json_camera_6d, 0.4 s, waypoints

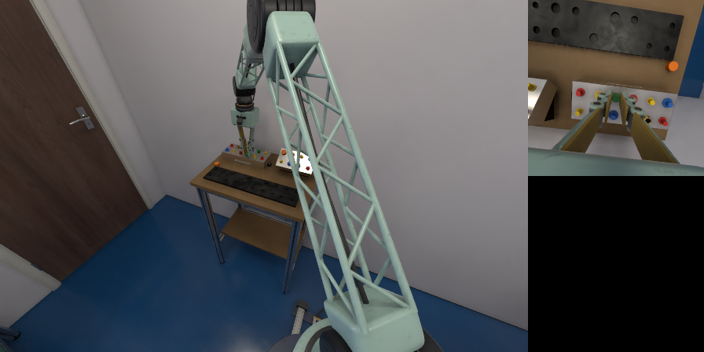R -93 -139 1064, 0 78 63, -91 -26 32, 19. Base. Head -21 39. Camera 1523, 0 -78 -63
{"arm": {"position": [-0.093, -0.139, 1.064], "rotation": [-0.411, 0.575, -0.708, -0.912, -0.263, 0.316], "gripper": 0.019}, "base": [0.000, 0.000, 0.000], "head": [-0.367, 0.682]}

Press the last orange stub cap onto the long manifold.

{"arm": {"position": [-0.092, -0.139, 1.063], "rotation": [-0.406, 0.579, -0.707, -0.914, -0.253, 0.318], "gripper": 0.034}, "base": [0.000, 0.000, 0.000], "head": [-0.365, 0.683]}
